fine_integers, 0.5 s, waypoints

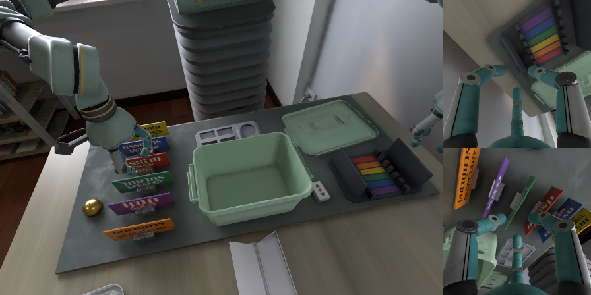R 499 -333 148, -1 0 -100, -100 8 1, 44, tips 0 -30 146, 26 15 147, -26 15 147. L 637 356 135, -1 0 -100, -10 -100 0, 44, tips 0 30 147, 26 -15 147, -26 -15 147. Base. Camera 863 -173 554, -64 10 -76, 24 97 -7
49886,-33294,14822,21229,-23070,-47,4367,0,-2977,14648,2587,1493,14666,-2585,1495,14665,63650,35600,13477,31340,-1493,-97,4388,0,2976,14671,2600,-1503,14675,-2600,-1501,14674,0,0,0

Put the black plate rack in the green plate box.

49904,-33483,14528,21479,-22870,-45,4373,0,-2972,14652,2599,1457,14688,-2600,1459,14688,63914,35690,8565,31383,-1513,-54,4401,0,2972,14674,2613,-1467,14697,-2614,-1465,14696,-10,-4,3
